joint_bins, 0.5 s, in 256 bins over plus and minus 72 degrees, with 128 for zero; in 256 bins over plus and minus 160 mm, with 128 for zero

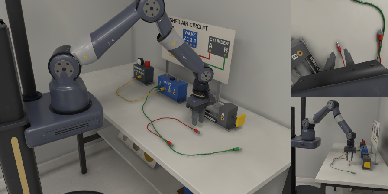R joints 24 62 72 0 46 61, 541 -217 841, 0 0 -100, -100 -8 0, 30. Torso joints 565. Base. Camera -207 -975 1460, 48 76 -44, 85 -53 1

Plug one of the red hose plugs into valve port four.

128 136 125 129 123 128 71 128 128 128 128
